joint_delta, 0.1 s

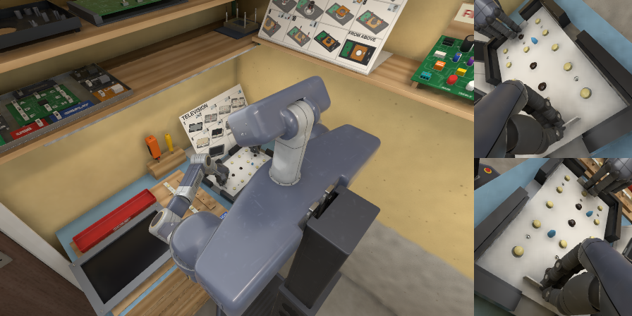R joints 58 69 -90 35 105 -87 -119, 471 -454 846, 1 -12 -99, -7 99 -12, 0, tips 15 42 124, 24 48 125, 6 50 125, -10 40 63, -21 40 56. L joints -9 52 -64 58 60 -61 -32, 448 -163 847, -1 12 -99, -7 99 12, 0, tips 15 -45 124, 23 -51 125, 6 -53 125, -10 -40 61, -21 -39 56. Torso joints 636. Base. Camera -152 334 1828, 49 -49 -72, -72 -70 -1

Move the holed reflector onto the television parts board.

R506502501508498498504500t501513495i498493497m500493497r500500498l501501499 L502502501506499494505500t501487495i499506498m501506497r500500498l500500498 B500500500
